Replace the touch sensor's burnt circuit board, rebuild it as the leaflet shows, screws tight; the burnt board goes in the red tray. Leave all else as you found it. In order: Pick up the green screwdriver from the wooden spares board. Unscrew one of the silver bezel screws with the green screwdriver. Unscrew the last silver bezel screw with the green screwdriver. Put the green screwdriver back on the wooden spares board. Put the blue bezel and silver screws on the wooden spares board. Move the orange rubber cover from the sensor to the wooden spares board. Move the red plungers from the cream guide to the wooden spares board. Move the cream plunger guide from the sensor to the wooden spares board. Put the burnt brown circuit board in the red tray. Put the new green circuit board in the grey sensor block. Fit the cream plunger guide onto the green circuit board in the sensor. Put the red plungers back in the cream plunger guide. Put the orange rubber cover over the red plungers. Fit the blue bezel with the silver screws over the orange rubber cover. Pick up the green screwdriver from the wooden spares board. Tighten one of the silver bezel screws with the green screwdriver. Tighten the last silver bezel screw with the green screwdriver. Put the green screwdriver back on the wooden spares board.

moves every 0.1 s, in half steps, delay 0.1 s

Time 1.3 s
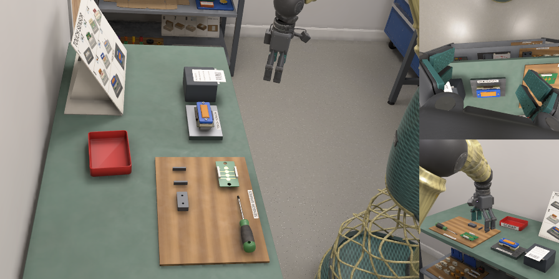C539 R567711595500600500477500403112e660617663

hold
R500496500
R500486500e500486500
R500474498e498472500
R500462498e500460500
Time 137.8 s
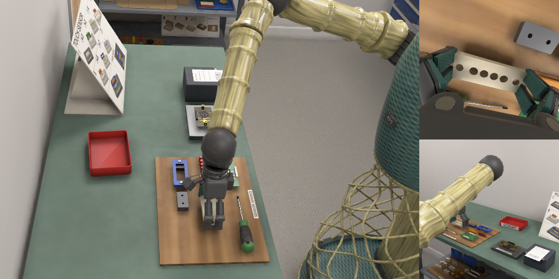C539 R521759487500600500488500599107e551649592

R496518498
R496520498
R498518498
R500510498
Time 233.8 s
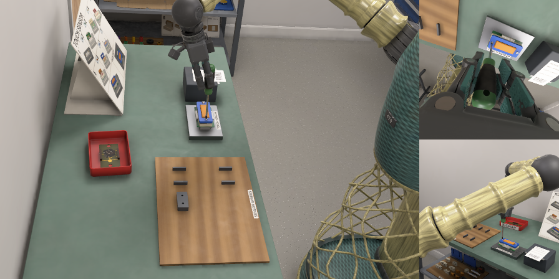C539 R512714582530595498504501600030e570640676

R505510516502612500500e544492559
R509510515502610500500e548488557
R513510513502606500500e551480552
R515510509502600500500e549476543
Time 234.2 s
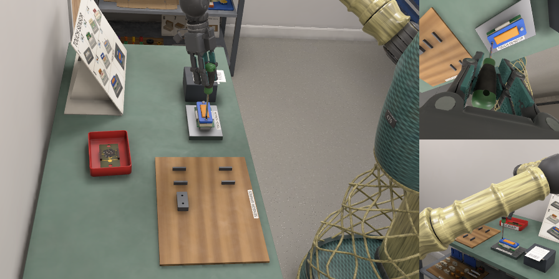C539 R514714585518596477576501565030e580636689

R514510505502596498500e546470533
R512510501502594496500e543462521
R516510503500590498500e541454509
R516510501500586498500e538446497
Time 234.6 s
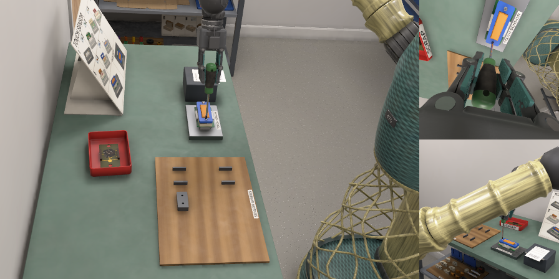C539 R517715586498595470600502499030e590628695

R514510497500584496500e530438478
R511510491502582494500e523426457
R511508489502582494500e520416439
R513510491500582496500e521410423
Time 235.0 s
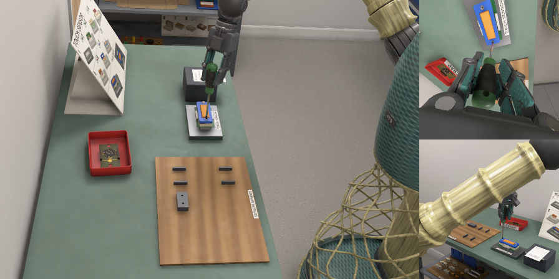C539 R519715586481595477580501441030e597612687

R511508489500584496500e519404403
R511508485500584496500e514406383
R507508484500584494500e513410365
R505508484498586494500e512422356
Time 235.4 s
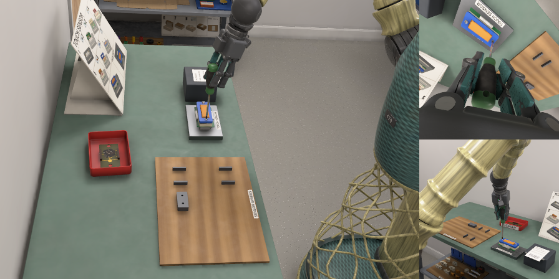C539 R521715583470595492530501404030e603590662

R505508484498588496500e510440354
R501508484498592496500e506454354
R497508482498596496500e500470358
R495508482498602498500e495486363
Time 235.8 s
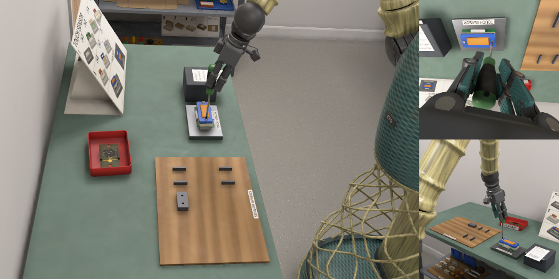C539 R521715580472595512462501408030e606579629

R491508487496610500500e491498371
R489508489496616502500e482510382
R485508491498618502500e475520394
R480508493500618502500e472528406
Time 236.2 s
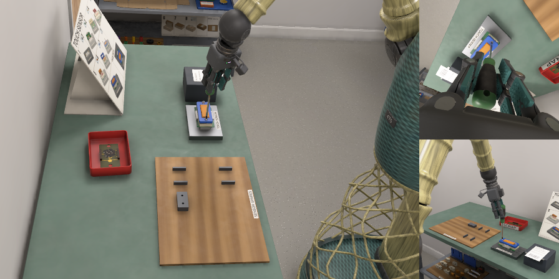C539 R519715577492596528405501469030e603580604

R480508501500618502500e471532424
R483508507500618504500e472530440
R485508509502616504500e473528454
R489508509504606504500e476524464
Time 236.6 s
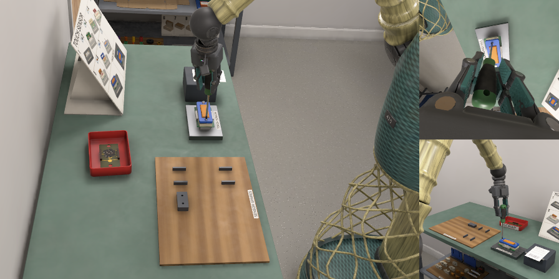C539 R514715578517596523416502555030e596587592

R491508509504588502500e487520453
R496508506504560502500e498516444
R500508502504526502500e503510458
Re503504480
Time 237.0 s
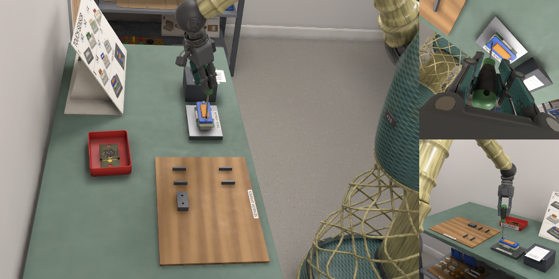C539 R513715579526596514449501586030e594589586

hold
hold
R500492504500496500500
R504478500502486502500
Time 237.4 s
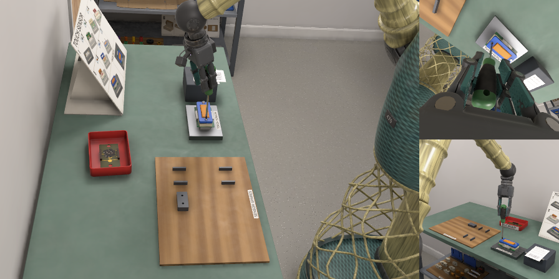C539 R513715579525596514448501585030e595589585

R506468494502462502500
R509470485502438500500e526478508
R513484485502412500500e527474520
R515496493500394500500e532470532
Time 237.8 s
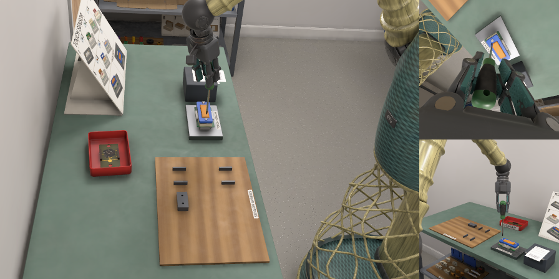C539 R515710577515596525416499554030e601584586

R520498495500386500500e535468547
R522496500500386500500e534466562
R520498503500386500500e531468580
R518500507500386500500e525474598
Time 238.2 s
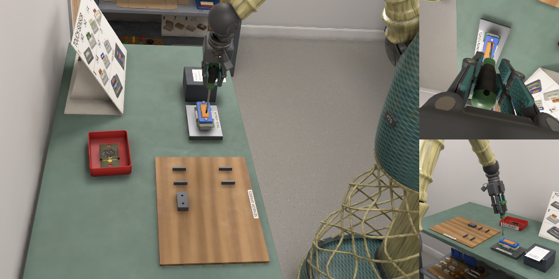C539 R519709577491595528405500469030e609577600

R513500509500384498500e518484618
R513500513500386498500e511496637
R511502515500396500500e502510648
R507500517498404500500e494524652
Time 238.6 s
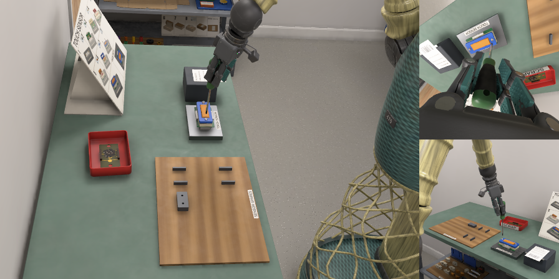C539 R521710579474595515453501412030e611575620

R501500516498410498500e485540653
R501502516500412500500e481556655
R497502514500414500500e477574653
R495500514500414500500e474588647
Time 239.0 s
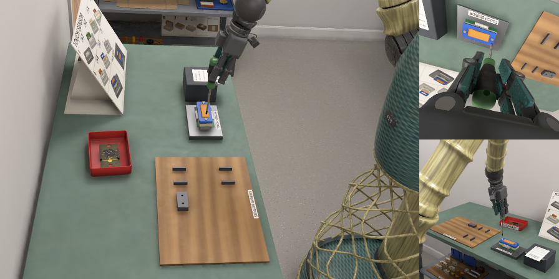C539 R522709583472596492527501404030e607588661

R493500514500414500500e471600636
R491500509500416500500e470604618
R489502507500416500500e469602594
R490502505500414500500
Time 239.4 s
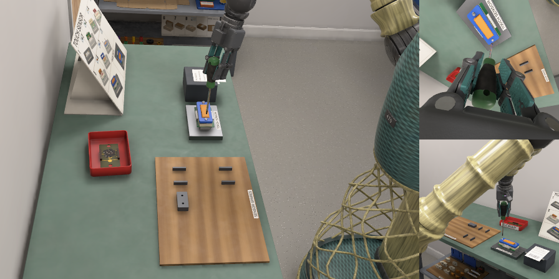C539 R520709586482596477580501440030e600610687

R485500507498414500500
R486500505498414500500
R486500499500414500500e457564511
R484500495500412500500e450554493
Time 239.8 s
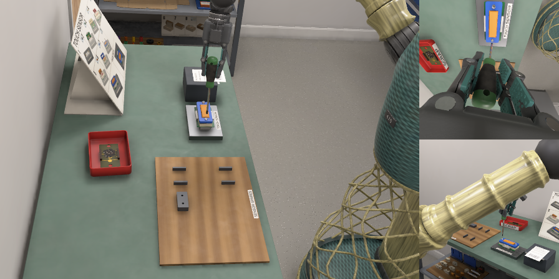C539 R517709587498596471600500494030e594623694

R485500491500410500500e449544480
R487500489500406500500e448536468
R487500487500400500500e447528458
R489500485500396500500e447522450
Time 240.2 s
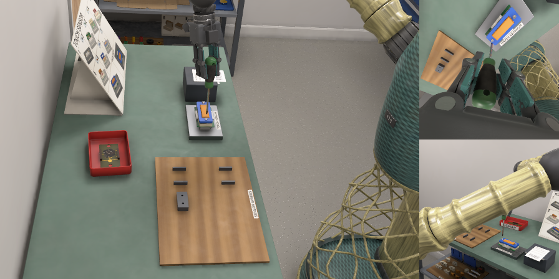C539 R513709585520596478574500567030e580634687

R493500483500392502500e450516444
R497500482500390502500e452514443
R500498478502388500500e456510441
R504500478502388500500e464506443
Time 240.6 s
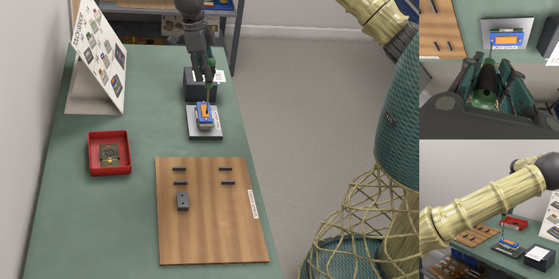C539 R512709582529596500500500600030e570638675

R505500482500402500500e475504458
R507498486500422500500e484502473
R504498494500454500500
R502500498
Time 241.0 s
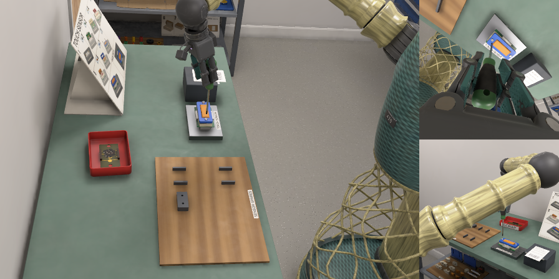C539 R513709579524596516445500583030e566638669

hold
hold
R500512498
R500526496
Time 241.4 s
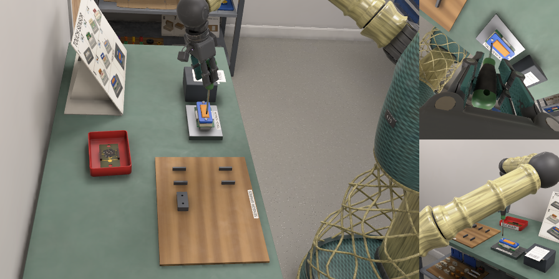C539 R513711579524596516444500583030e566639669

R500528498
R500520500500504500500
R498512504500528500500
R497508508500556502500e507506519
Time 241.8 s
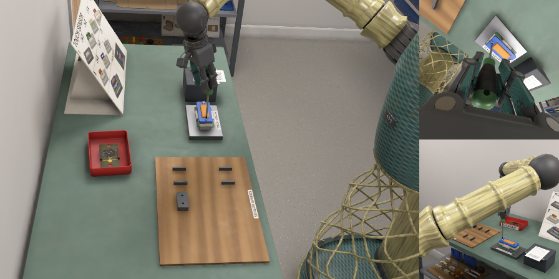C539 R513715579525596516448500585030e565640668

R497508514500582502500e518506535
R495508518500598500500e525504546
R499508516500590500500
R503508510502570502500
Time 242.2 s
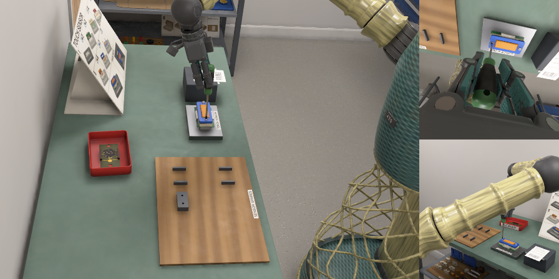C539 R512715582530595495515501599030e570640677

R504508504502540502500
R500508500502514500500
hold
hold
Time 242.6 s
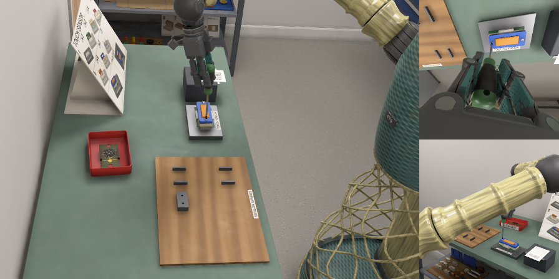C539 R512715583528595491532500595030e572639679

R504508504500524502500
R505508508500550502500
R509508511500570502500e531494540
R509508509502582500500e537490543
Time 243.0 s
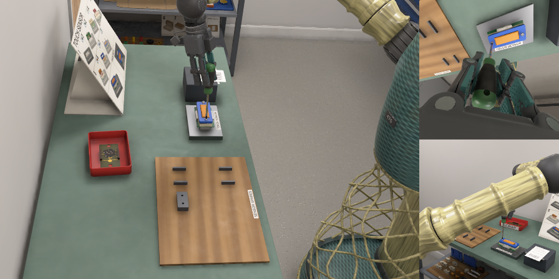C539 R513715584524596484554501584030e575638683

R508510507502576498500
R508510507500560498500
R504510502500534498500
R500508498502514498500
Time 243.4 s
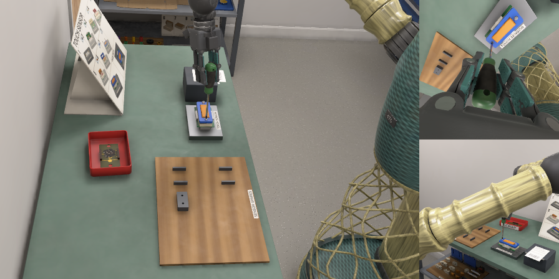C539 R514715586514596474587501549030e583635691

hold
R502508498
R504508500500502502500
R500506500500490500500
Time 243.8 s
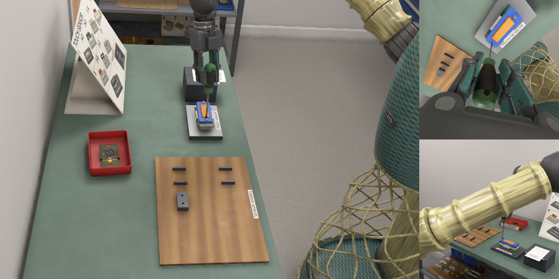C539 R515715586513596474588501548030e583635691

R496502500500480498500
R496490496502484498500
R500480498502490500500
R500476506502472502500
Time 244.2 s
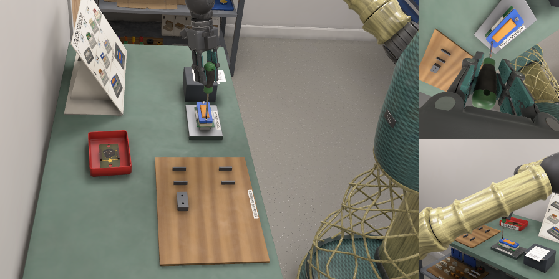C539 R514713586517596476582500557030e582635689

R495482520500446502500e486516493
R488488529500422500500e477524488
R485490537500408498500e473520480
R489488537500398500500e474514476
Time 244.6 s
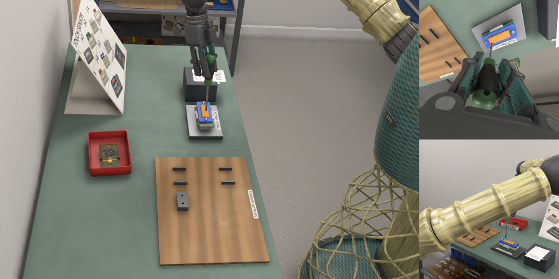C539 R511709592527596488540500591030e578638687

R494490534502396500500e479512481
R496494536502394500500e483508483
R500498536502396500500e491506491
R505502520502410500500e494504496
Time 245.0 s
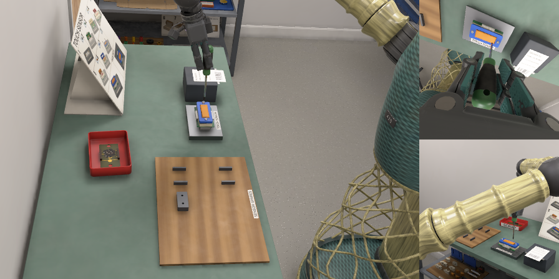C539 R510708600527596510463500593030e574641684

R508504505502428500500e494502494
R506502498500458500500
hold
hold
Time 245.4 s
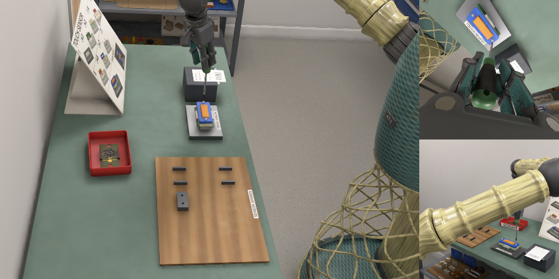C539 R511709601522596519434500575030e574641684

hold
R500512498
R500524498
R500528498
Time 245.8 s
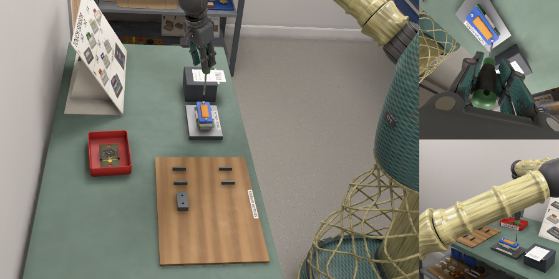C539 R511712601522596519435500576030e573642684

R500524498
R502514498
hold
hold
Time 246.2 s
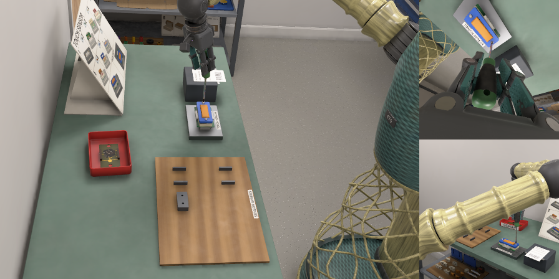C539 R511714601521596520434499576030e573642683

hold
R498510502500528500500
R493510508500562500500e505510514
R493510516498590500500e514512527
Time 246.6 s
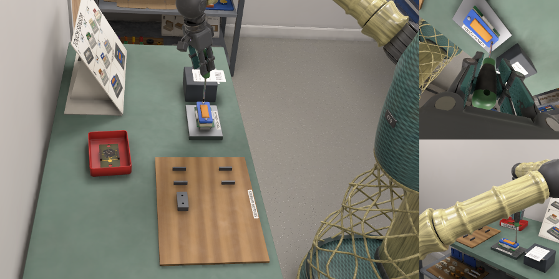C539 R510714601526596515453499588030e573643684

R495510520498608500500e527510542
R501510518500614502500e535506549
R505508514502612502500e544502553
R507508515502610500500e550500556
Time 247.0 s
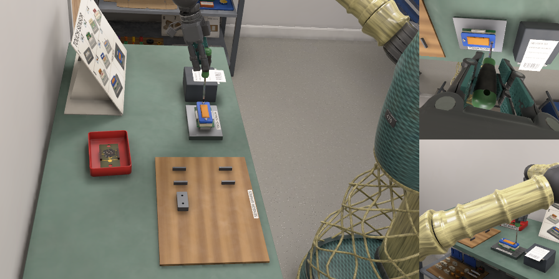C539 R510714605528596493523500597030e578644691

R509508515500610500500e554500556
R511508511500604500500e554498554
R514508507500598500500e553494546
R512508505500594498500e550490537
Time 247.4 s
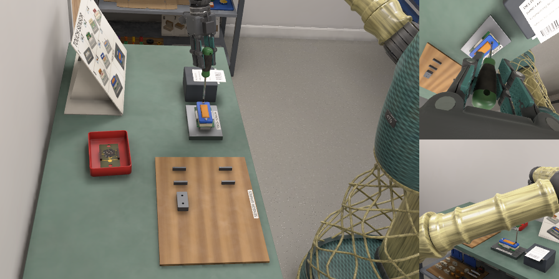C539 R512714608512596473590501543030e592643705

R514508501500592498500e544488529
R514508499500588498500e541480521
R512508495500586498500e533474512
R512508495500584498500e528470504
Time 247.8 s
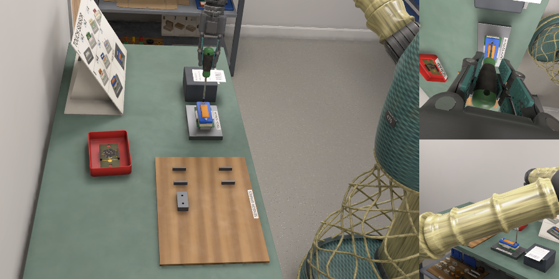C539 R515714609492596472597501477030e602638711

R513508493500582498500e522460494
R513510493498580498500e513454481
R511510491498578498500e506444470
R507508488498578496500e499438458
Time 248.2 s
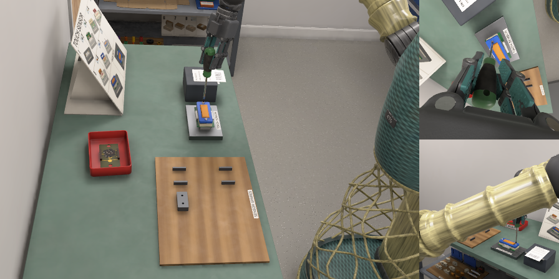C539 R518714608476595481566502425030e606628708

R503508482500580494500e490430443
R505508484498580496500e485430431
R505508484498580498500e485432427
R503508484496584498500e480438418
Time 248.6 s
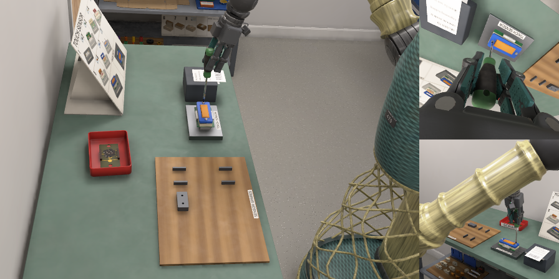C539 R519714605469595498512502401030e605611693

R497508484496588496500e474440408
R493508483496592496500e471444402
R493508483496600498500e467452393
R493508485496610502500e467460391
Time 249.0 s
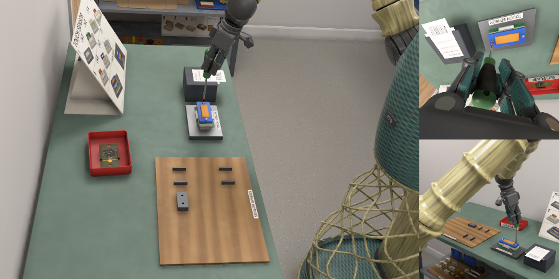C539 R518714602476595518445501417030e599598671

R487508485498614502500e465472393
R483508489498616502500e463484401
R480508495498618502500e466494415
R482508501498618504500e471500430
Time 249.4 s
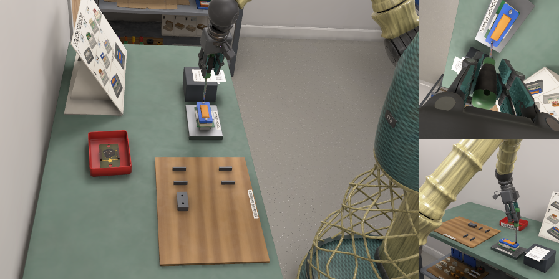C539 R515714599499595530401502490030e592594649

R484508503500618506500e474504444
R483510507502614504500
R485510507502598502500e491488431
R493508508502574504500e504476412
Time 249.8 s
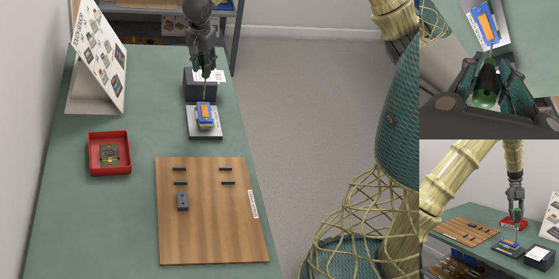C539 R511714601522595521425503566030e588594637

R496508504504542504500e509482434
R500508500504514504500
hold
hold
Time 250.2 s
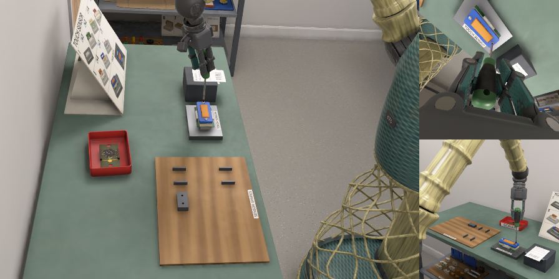C539 R511714601524595518439501579030e589592629

R498492500502494502500e511488481
R500478498502484502500e523474457
R506468494502464504500e534464442
R515470489502438502500e536468466
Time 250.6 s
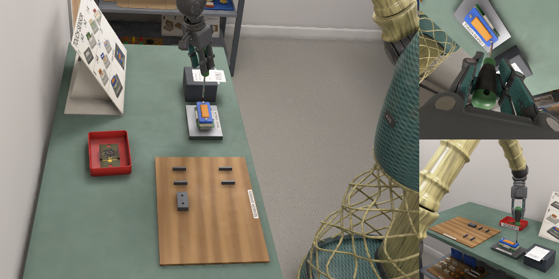C539 R511711601520596521428500570030e593587622

R517482489502412500500e532476506
R516496495500394500500e531482538
R516502499500388498500e534484562
R520498501500386500500e535490581
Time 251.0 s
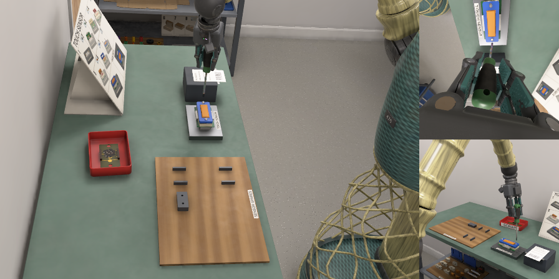C539 R515709600500595530400500501030e600583629

R520496503500384500500e535494599
R517500509500384500500e532508614
R511502515498388498500e529524630
R507500517498390498500e524540642
